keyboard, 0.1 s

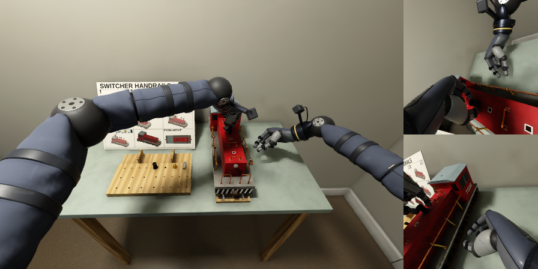R 228 485 485, -74 59 -31, -17 29 94, 4, tips 15 32 125, 16 60 125, 6 43 74, -10 40 66, -21 39 59. L 105 397 501, -9 99 11, -66 2 -75, 11, tips 15 -29 124, 15 -65 126, 6 -44 69, -10 -42 63, -21 -40 56. Base. Camera 1372, 0 65 76, 100 0 0

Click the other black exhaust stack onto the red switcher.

L> r1 middle 1 0 1
